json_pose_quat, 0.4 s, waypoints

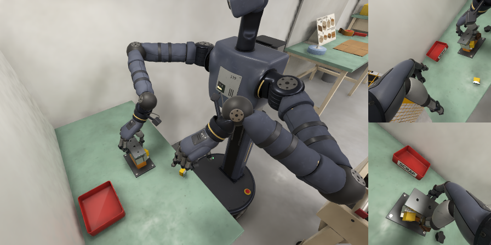R 563 -92 112, 0 0 -100, 100 0 0, 46, tips 15 16 124, 24 77 125, 6 77 125, -10 42 56, -22 42 51. L 473 201 262, 0 0 -100, -91 42 0, 72, tips 15 12 123, 16 -104 124, 5 -46 85, -11 -41 84, -22 -43 89. Base. Camera 688 466 737, -43 -60 -68, -81 59 -1
{"right": {"position": [0.563, -0.092, 0.112], "rotation": [0.001, 0.709, 0.705, 0.000], "gripper": 0.046, "thumb": [0.015, 0.016, 0.124], "index": [0.024, 0.077, 0.125], "middle": [0.006, 0.077, 0.125], "ring": [-0.010, 0.042, 0.056], "little": [-0.022, 0.042, 0.051]}, "left": {"position": [0.473, 0.201, 0.262], "rotation": [0.000, 0.539, -0.842, 0.002], "gripper": 0.072, "thumb": [0.015, 0.012, 0.123], "index": [0.016, -0.104, 0.124], "middle": [0.005, -0.046, 0.085], "ring": [-0.011, -0.041, 0.084], "little": [-0.022, -0.043, 0.089]}, "base": [0.000, 0.000, 0.000]}

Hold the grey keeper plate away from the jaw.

{"right": {"position": [0.563, -0.093, 0.114], "gripper": 0.033, "thumb": [0.016, 0.039, 0.119], "index": [0.023, 0.065, 0.123], "middle": [0.006, 0.066, 0.122], "little": [-0.021, 0.041, 0.052]}, "left": {"position": [0.473, 0.202, 0.263], "gripper": 0.070, "thumb": [0.015, 0.008, 0.124], "index": [0.015, -0.102, 0.124], "middle": [0.006, -0.044, 0.076], "ring": [-0.010, -0.040, 0.067], "little": [-0.021, -0.038, 0.060]}}
